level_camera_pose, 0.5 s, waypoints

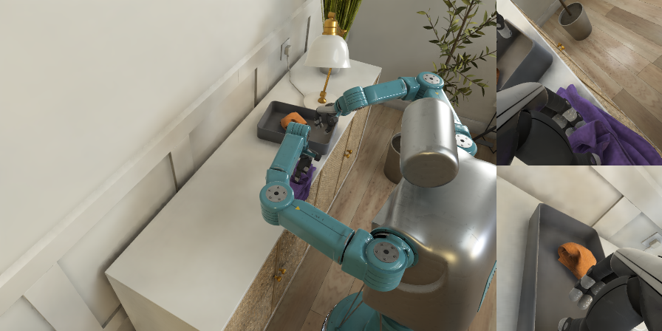R 283 954 1122, 0 100 0, -55 0 84, 23, tips 15 28 124, 21 66 126, 4 66 125. L 184 1019 937, -18 94 -29, -48 -34 -81, 27, tips 15 -26 124, 21 -69 125, 4 -69 125. Base. Camera 1063, 0 72 70, 100 0 0
R571739531500600500445500584023t500500500i500500500m500500500 L546755484482594471452466419027t500500500i500500500m500500500 B500500500

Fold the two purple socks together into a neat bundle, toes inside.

Rt500500501 L546752484484595474451470418032t500503500i500498501m500498501
